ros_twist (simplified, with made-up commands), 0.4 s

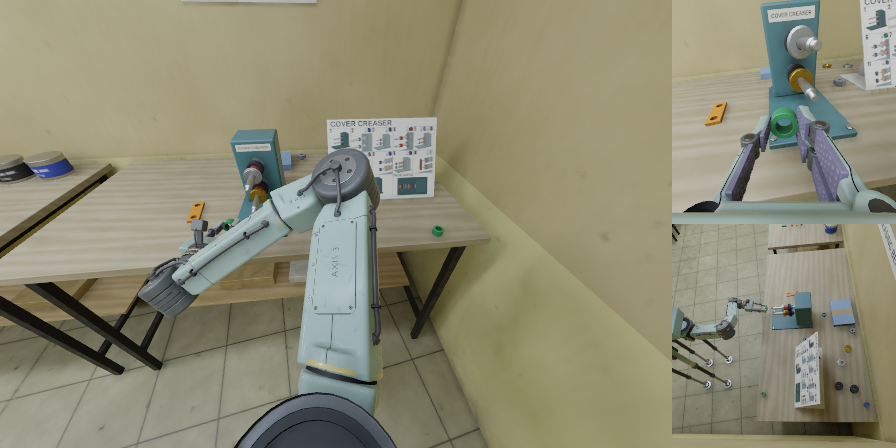R 757 182 97, 96 -17 -24, -20 -97 -10, 32. Base. Head -12 40. Camera 239 -17 504, 75 -15 -64, -20 -98 0

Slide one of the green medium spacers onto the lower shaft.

twist: {linear: {x: 0.011, y: -0.112, z: -0.001}, angular: {x: -0.24, y: -0.42, z: 0.20}}
gripper: {position: 0.022}
cmd_vel: {linear: {x: 0.000, y: 0.000}, angular: {z: 0.000}}
head: {pan: 0.00, tilt: 0.00}
